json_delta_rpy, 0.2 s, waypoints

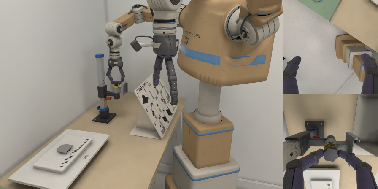R 378 -418 1013, 2 -1 -100, -82 57 -2, 26, tips 0 -22 145, 0 21 146. L 351 347 1225, 0 0 -100, 0 -100 0, 126, tips 0 75 146, 0 -74 147. Base. Camera 558 925 1447, -23 -91 -36, -97 25 -3

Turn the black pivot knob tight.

{"right": {"position": {"x": 0.4, "y": -0.3, "z": 0.0}, "rotation": {"roll": 0.5, "pitch": 0.0, "yaw": -31.7}, "grip": 0.09, "thumb": {"thumb_x": 0.0, "thumb_y": 30.1, "thumb_z": -15.2}, "index": {"index_x": 0.0, "index_y": -44.1, "index_z": -26.9}}, "left": {"position": {"x": 0.2, "y": -0.2, "z": 0.1}, "rotation": {"roll": 0.0, "pitch": -0.1, "yaw": 0.0}}, "base": {"forward": -0.2, "left": -0.5, "turn_left": 0.0}}
